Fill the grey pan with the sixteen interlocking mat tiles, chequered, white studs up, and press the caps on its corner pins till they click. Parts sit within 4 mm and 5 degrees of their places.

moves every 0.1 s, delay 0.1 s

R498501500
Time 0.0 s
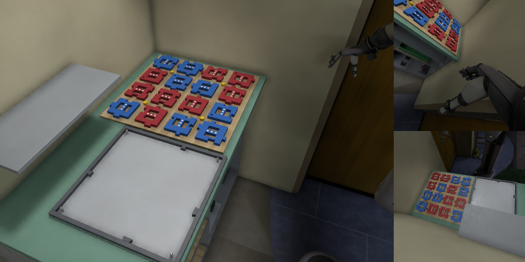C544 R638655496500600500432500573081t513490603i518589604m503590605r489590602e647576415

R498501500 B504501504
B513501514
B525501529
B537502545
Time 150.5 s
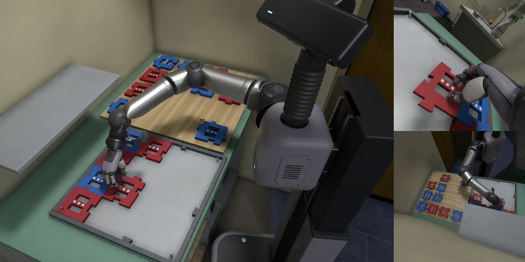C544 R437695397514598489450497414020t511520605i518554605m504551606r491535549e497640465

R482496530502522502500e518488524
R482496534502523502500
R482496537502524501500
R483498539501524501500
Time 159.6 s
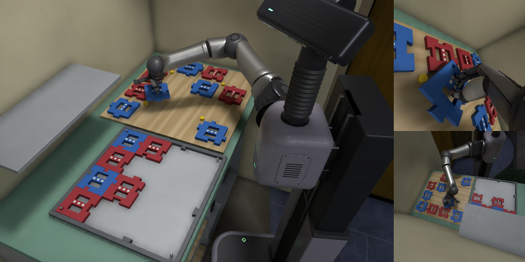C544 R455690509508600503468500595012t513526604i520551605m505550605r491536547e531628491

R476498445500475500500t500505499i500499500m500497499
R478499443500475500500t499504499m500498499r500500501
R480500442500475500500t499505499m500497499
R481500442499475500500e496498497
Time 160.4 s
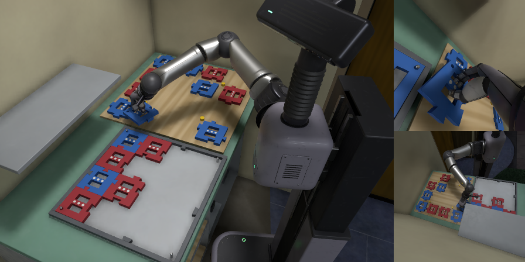C544 R443689472506600507423500564013t513525604i520551605m505550605r491535550e522625486

R491502437500475500500t500504499i500499500
R493502437500475499500t500505499i500498499m500497498
R496502437500475499500t500506499i500497499r500500499
R498502436499475500500m499496499e492497494
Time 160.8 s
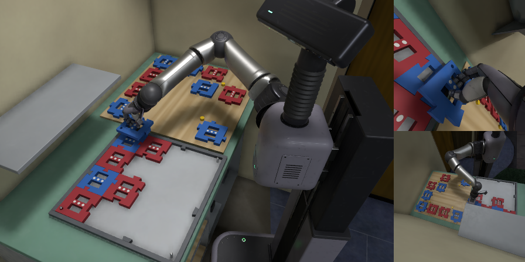C544 R441689452504600509408500540013t513525604i520551605m506550604r491535551e516622481

R500501437499476500500t500507498r500500498e493497494
R501500437499476500500e492497493
R503499438500476500500t500505499e492495491
R505499437500475500500t500504499m500497498e491495490
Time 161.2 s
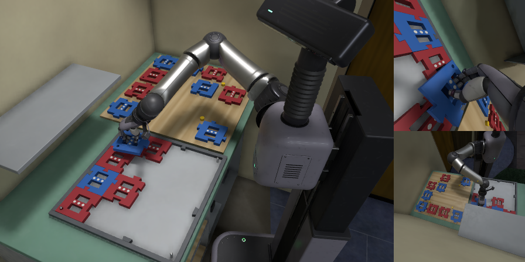C544 R442689432501600509401500513013t513525604i520551605m505550605r491535549e510621476

R507501438500475500500i500499499r500500501
R509503439500475500500t500504499i500499500m500498499
R511503440500475499500
R512502441500475499500t500506499i499498500m500497499
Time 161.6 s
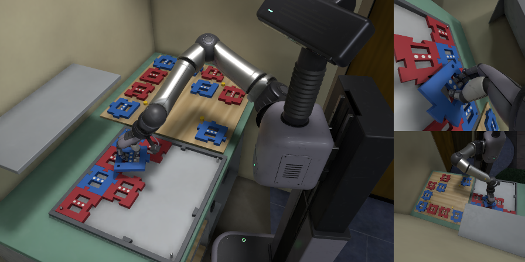C544 R445689412498600509401500485013t513525605i520551605m505550605r491535550e504620469

R514502442499475499500e492497488
R517503444499475500500e492499489
R520502444499476500500t500504499i500498499m500498499e493498488
R523501444500476500500t500503499r500500501e493496485
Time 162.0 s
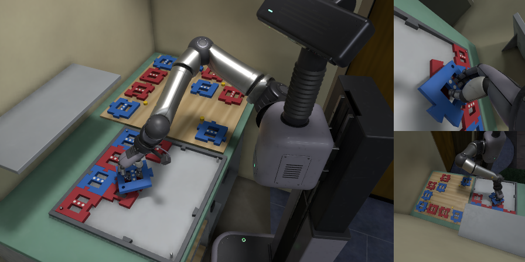C544 R450690394496600508409500458013t513525605i520551605m505550605r491535550e499619462

R525501444500476500500i500499500m500499500e493495484
R526502446500475500500t500502499r500499502e493496484
R528503448500475500500t500503499m500498499
R529505449500475499500
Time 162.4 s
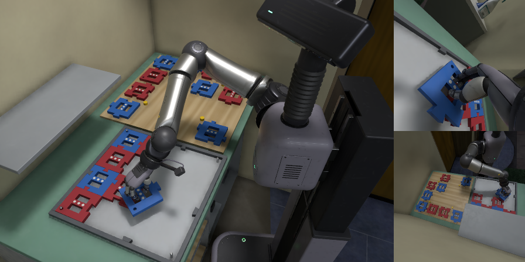C544 R459690376494600507424500435014t513525604i520551606m505550605r492534552e495619454

R531505449499475499500
R531506450499476499500t500504499i500498499m500497499
R530505455499477500500t500505499
R527505461500479500500r500501499
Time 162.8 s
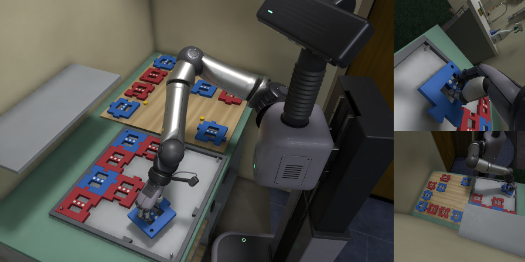C544 R469691360493600505445500417013t513525604i520551605m505550605r492534552e492619444

R522504469500482500500t500506499e497500488
R518504476500486499500r500501499
R510506484500491499500r500500499
R504508491t500505499
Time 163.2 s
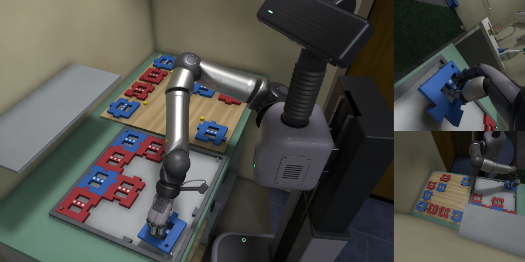C544 R476692352492600504460500408013t513525605i520551605m505550605r491535551e490620438

R500509495t500504499m500498499
R499507497t500503499r500500501
R498505498i500499500m500499500
Rr500500502
